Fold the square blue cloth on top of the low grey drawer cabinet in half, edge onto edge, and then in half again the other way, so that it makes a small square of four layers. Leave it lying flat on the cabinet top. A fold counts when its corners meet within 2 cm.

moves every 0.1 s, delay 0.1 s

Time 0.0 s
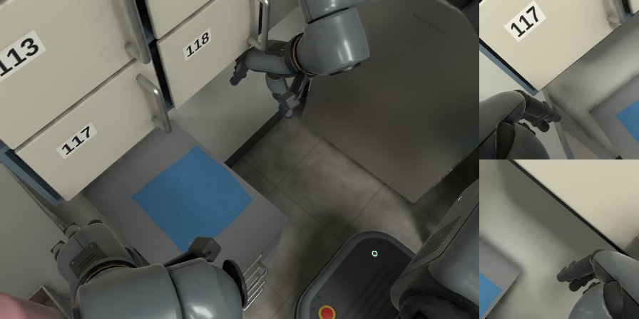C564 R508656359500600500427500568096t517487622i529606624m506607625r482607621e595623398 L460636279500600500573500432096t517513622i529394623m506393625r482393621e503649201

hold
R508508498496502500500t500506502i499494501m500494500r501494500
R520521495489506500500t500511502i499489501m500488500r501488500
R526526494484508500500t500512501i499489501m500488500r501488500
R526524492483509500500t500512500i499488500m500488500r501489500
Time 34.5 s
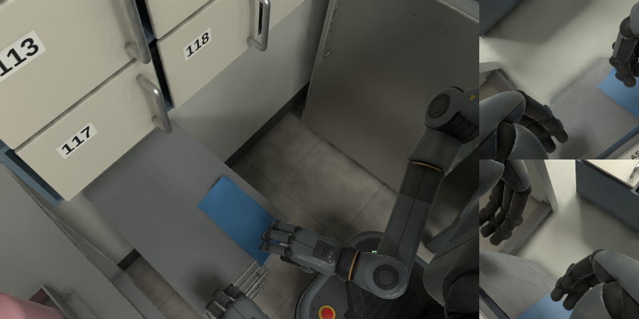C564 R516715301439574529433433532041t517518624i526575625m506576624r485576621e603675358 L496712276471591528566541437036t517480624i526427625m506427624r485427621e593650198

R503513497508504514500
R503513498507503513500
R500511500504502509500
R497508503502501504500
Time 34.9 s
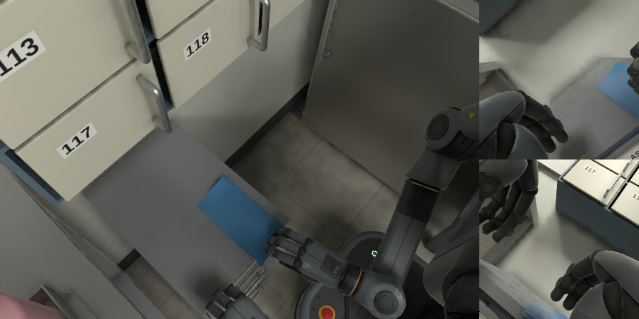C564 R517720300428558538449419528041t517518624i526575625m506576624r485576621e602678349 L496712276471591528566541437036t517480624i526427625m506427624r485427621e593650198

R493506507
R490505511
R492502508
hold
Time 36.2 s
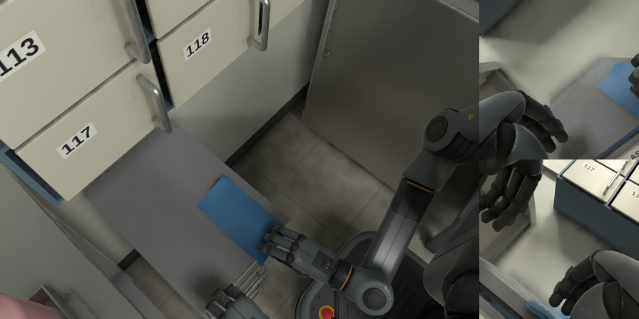C564 R513722304428558539449418527025t517526624i525567625m506567624r486565621e601677349 L496712276471591528566541437036t517480624i526427625m506427624r485427621e593650198

Rt500505500i500495500m500495500r501494500
Rt500505500i499495500m500495500r501494499
Rt500505500i499495500m500495500r501494499
Rt500505500i499494500m500495500r501494500
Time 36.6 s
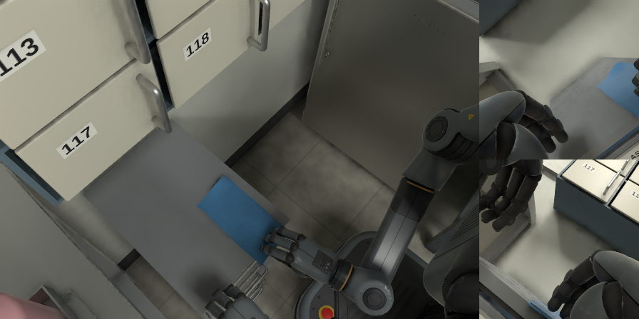C564 R513722304428558539449418527013t517532624i525561625m506561625r486558621e601677349 L496712276471591528566541437036t517480624i526427625m506427624r485427621e593650198

Rt500506500i499494500m500495500
Rt500506500i499494500m500495500r500495500
Rt500506500i499493500m500495500r501494500
Rt500507499i499492498m500494499
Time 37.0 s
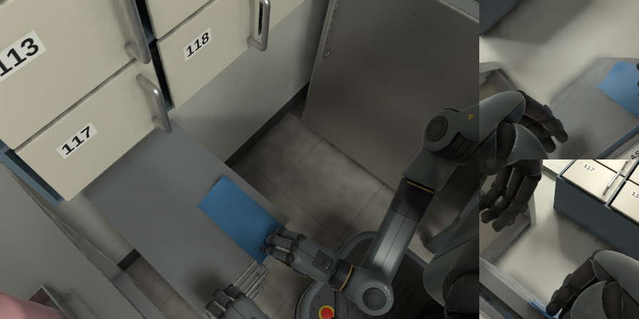C564 R513722304428558539449418527004t517536625i524556626m506557625r487553622e601677349 L496712276471591528566541437036t517480624i526427625m506427624r485427621e593649198

Rt500504498i499494498m500493499
Rt500504499i500496499m500493499r500497499
Rm500493499
Rt501510498i500495498m500498498r500497498
hold
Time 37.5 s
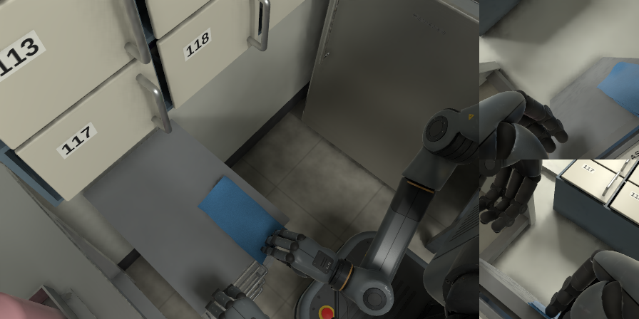C564 R513721304428557539450418527003t516533625i524554626m506552626r487550622e601677350 L496712276471591528566541437036t517480624i526427625m506427624r485427621e593650198

Rt501511497i500495498m500498498
Rr500498499
Rr500498499
hold
hold
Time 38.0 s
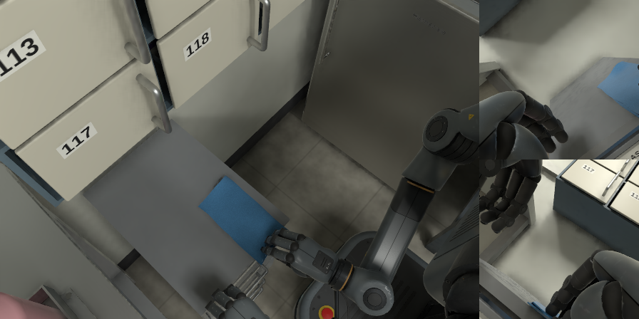C564 R513721304428557539450418527002t517536625i524555626m506554626r487551622e601677349 L496712276471591528566541437036t517480624i526427625m506427624r485427621e593650198

R499499501495500495500r500498499
R499495502490500490500
R498492503488500487500e503497517
R497491504488500487500
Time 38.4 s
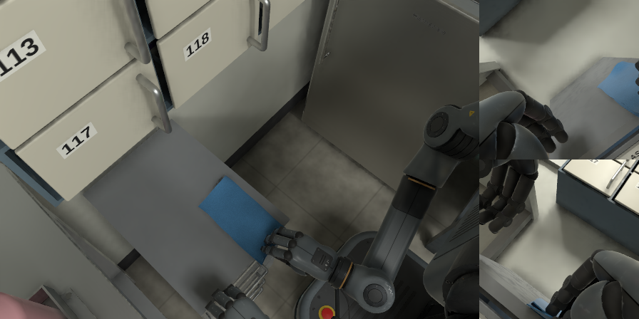C564 R513720304432565535444424532001t517536625i524554626m506554626r487550621e602677352 L496712276471591528566541437036t517480624i526427625m506427624r485427621e593650198

R496490504489500487500
R496490503489500487500
R496490503489500488500
R495490505490500488500
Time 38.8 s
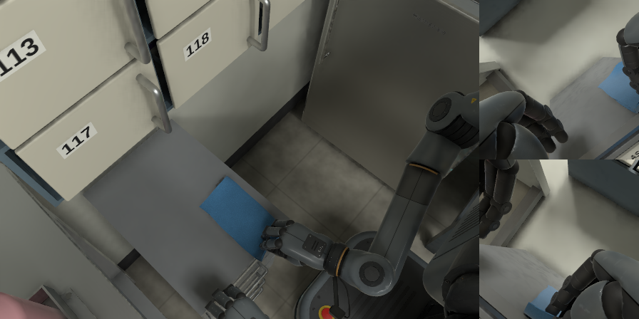C564 R512717305447582522430444544001t516537624i524554625m506554626r487549621e604676358 L496712276471591528566541437036t517480624i526427625m506427624r485427621e593650198

R494489505490500488500e500497507
R494489506489501488500e498497506
R492488507489501488500
R491489508490502488500
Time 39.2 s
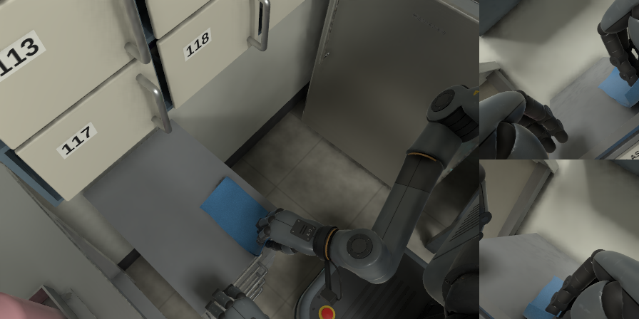C564 R510713307464593508422465552000t516537624i524554625m506554626r487549621e605675361 L496712276471591528566541437036t517480624i526427625m506427624r485427621e593650198

R488489510490502487500
R485489513490502487500
R479490519491502487500
R476491523492502489500e482490502
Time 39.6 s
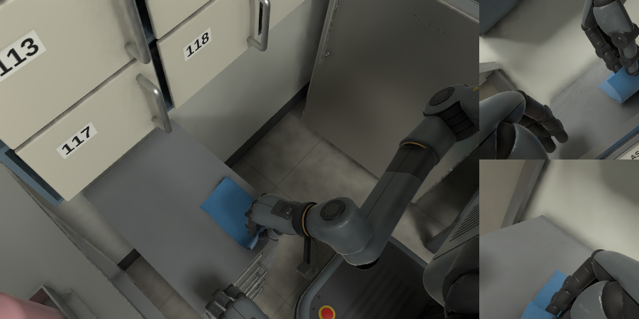C564 R506708311483598493419490558000t516537624i524554625m506554626r487549621e602674361 L496712276471591528566541437036t517480624i526427625m506427624r485427621e593650198

R484494515495501494500
R495497505
R500499500500500500500
hold
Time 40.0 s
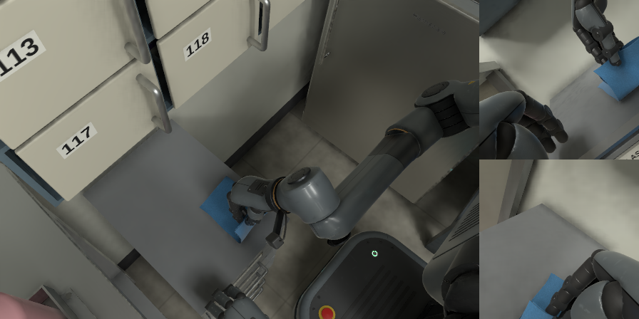C564 R499706317494599485419503559000t516537624i524554625m506554626r487549621e597671361 L496712276471591528566541437036t517480624i526427625m506427624r485427621e593649198

hold
hold
R488501512495501494500
R476502523491501488500
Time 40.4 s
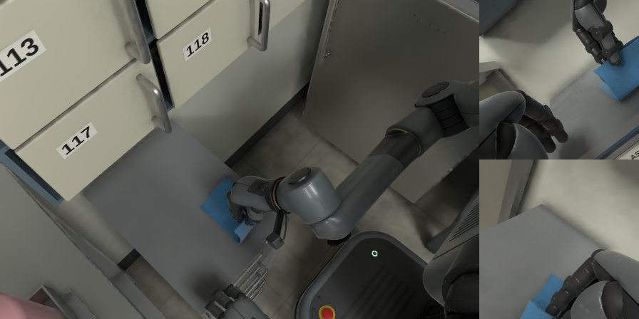C564 R499706317493599486419503559000t516537624i524554625m506554626r487549621e597671361 L496712276471591528566541437036t517480624i526427625m506427624r485427621e593649198

R472504525489501486500
R474507524490501486500
R477509522490501487500
R480511519490501488500
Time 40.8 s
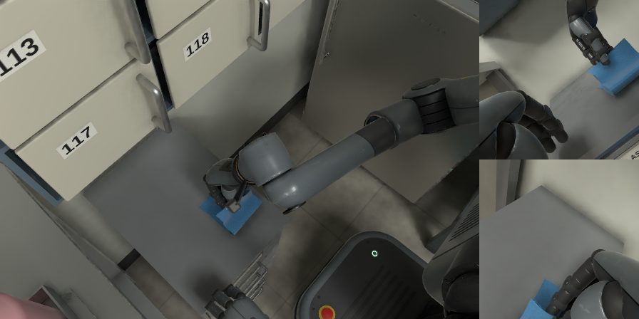C564 R489708326513595471424528558000t516537624i524554625m506554626r487549621e587666360 L496712276471591528566541437036t517480624i526427625m506427624r485427621e593650198

R483513516490502488500e473476498
R486512513490502490500e474474500
R491507509494501494500e484483499
hold
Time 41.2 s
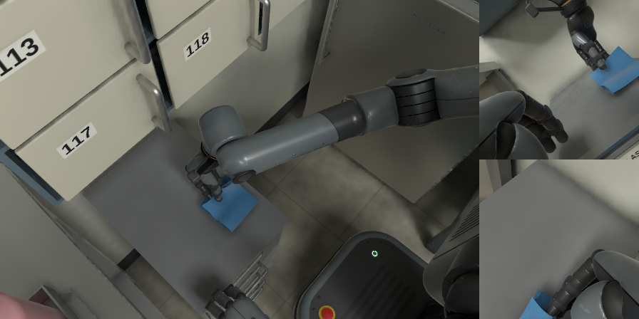C564 R482714333530584456433552553000t516537624i524554625m506554626r487549621e574654358 L496712276471591528566541437036t517480624i526427625m506427624r485427621e593650198

hold
hold
hold
R500499500r500501500
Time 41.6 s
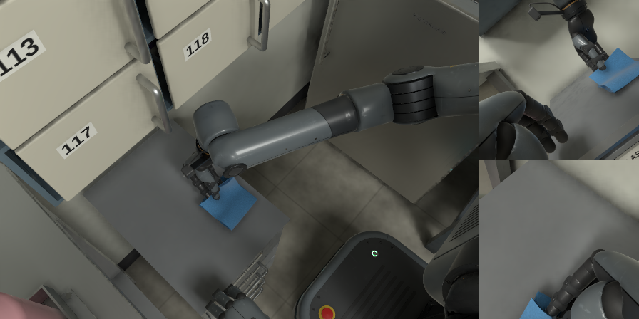C564 R481714334531584455433552553000t516537624i524554625m506554626r487549621e574654358 L496712276471591528566541437036t517480624i526427625m506427624r485427621e593650198

R500497500t500501499i500502500m500503499r499507501e500496505
R500497500t500489500i501513501m500511499r499517502e499495507
R500497500t500480500i502521500m500522501r498526501e499496506
R500497500t500481500m500518500r498518500e500497504
